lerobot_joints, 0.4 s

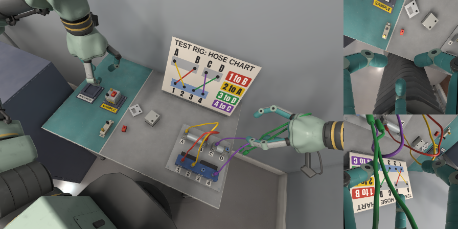R joints 98 37 -71 80 -97 106 87, 549 -118 357, -1 58 -81, -33 77 55, 73, tips 0 -44 146, 39 22 146, -39 22 146. L joints 137 66 -105 113 -114 139 -22, 360 358 376, 0 -1 -100, 95 -31 0, 44, tips 0 31 133, 26 -15 133, -26 -15 133. Torso joints 384. Base. Camera 223 -6 765, 41 25 -88, 65 -76 9
{"right_j1.pos": 97.6, "right_j2.pos": 37.0, "right_j3.pos": -70.9, "right_j4.pos": 80.4, "right_j5.pos": -96.8, "right_j6.pos": 106.2, "right_j7.pos": 86.7, "right_grip.pos": 52, "right_thumb_x.pos": 0.0, "right_thumb_y.pos": -44.4, "right_thumb_z.pos": 146.3, "right_index_x.pos": 38.9, "right_index_y.pos": 22.2, "right_index_z.pos": 146.5, "right_middle_x.pos": -38.9, "right_middle_y.pos": 22.0, "right_middle_z.pos": 146.3, "left_j1.pos": 137.4, "left_j2.pos": 65.8, "left_j3.pos": -104.9, "left_j4.pos": 112.5, "left_j5.pos": -114.0, "left_j6.pos": 138.9, "left_j7.pos": -21.9, "left_grip.pos": 31, "left_thumb_x.pos": 0.0, "left_thumb_y.pos": 30.7, "left_thumb_z.pos": 133.2, "left_index_x.pos": 25.8, "left_index_y.pos": -15.0, "left_index_z.pos": 132.8, "left_middle_x.pos": -26.1, "left_middle_y.pos": -15.0, "left_middle_z.pos": 132.6, "t1.pos": 383.6, "forward.pos": 0.0, "left.pos": 0.0, "turn_left.pos": 0.0}

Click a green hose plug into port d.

{"right_j1.pos": 105.5, "right_j2.pos": 33.2, "right_j3.pos": -72.0, "right_j4.pos": 71.8, "right_j5.pos": -94.7, "right_j6.pos": 114.0, "right_j7.pos": 76.4, "right_grip.pos": 52, "right_thumb_x.pos": 0.0, "right_thumb_y.pos": -44.7, "right_thumb_z.pos": 146.4, "right_index_x.pos": 38.9, "right_index_y.pos": 22.1, "right_index_z.pos": 146.5, "right_middle_x.pos": -39.3, "right_middle_y.pos": 22.1, "right_middle_z.pos": 146.3, "left_j1.pos": 135.1, "left_j2.pos": 66.7, "left_j3.pos": -111.2, "left_j4.pos": 101.5, "left_j5.pos": -119.8, "left_j6.pos": 135.5, "left_j7.pos": -33.9, "left_grip.pos": 31, "left_thumb_x.pos": 0.0, "left_thumb_y.pos": 30.7, "left_thumb_z.pos": 133.2, "left_index_x.pos": 25.9, "left_index_y.pos": -15.0, "left_index_z.pos": 132.4, "left_middle_x.pos": -26.4, "left_middle_y.pos": -14.8, "left_middle_z.pos": 133.2, "t1.pos": 383.6, "forward.pos": -0.1, "left.pos": 0.0, "turn_left.pos": 0.0}
